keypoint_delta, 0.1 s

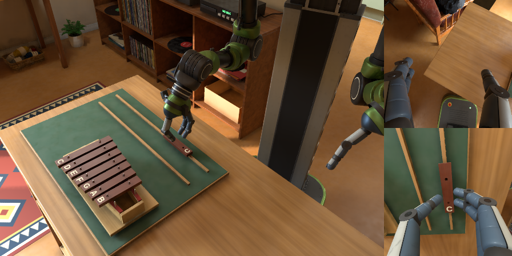R -48 687 778, -2 100 -2, 76 3 65, 21, tips 0 -19 146, 12 19 147, -12 18 147. L 373 516 459, -25 81 -53, -91 0 41, 126, tips 0 75 145, 12 -74 147, -12 -74 147. Base. Camera 752, 0 65 76, 100 0 0

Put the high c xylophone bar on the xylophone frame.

R501505500499499500499499500i500500500m500500500 L500500500
